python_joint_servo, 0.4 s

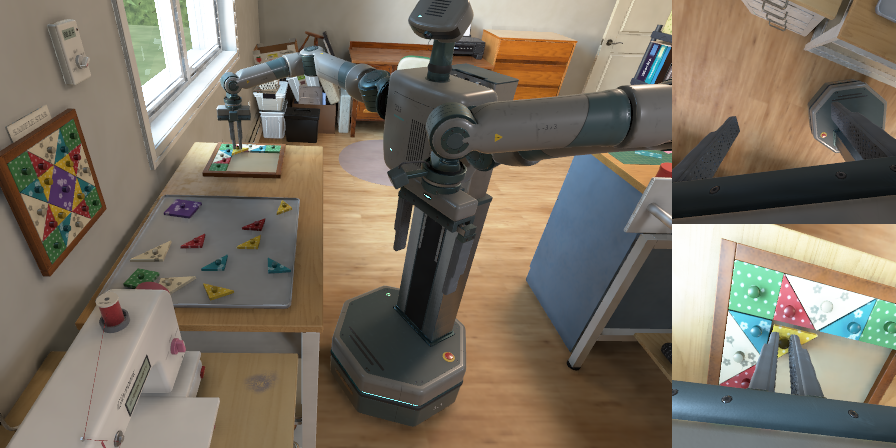R joints 63 93 -75 88 -88 78 108, 406 -733 889, -1 0 -100, -92 39 1, 14. L joints -13 119 20 120 117 -80 36, 440 434 1119, 0 0 -100, 0 -100 0, 128. Torso joints 700. Base. Camera 897 840 1594, -45 -70 -56, -86 51 5
right.servo_j([1.101, 1.628, -1.317, 1.534, -1.535, 1.361, 1.878])
right.gripper.move(0.014)
left.servo_j([-0.235, 2.077, 0.355, 2.093, 2.042, -1.401, 0.633])
left.gripper.move(0.128)
torso.move(0.700)
base.move(0.000, 0.000, 0.000)

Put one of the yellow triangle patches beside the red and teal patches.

right.servo_j([1.081, 1.620, -1.334, 1.515, -1.530, 1.318, 1.873])
right.gripper.move(0.007)
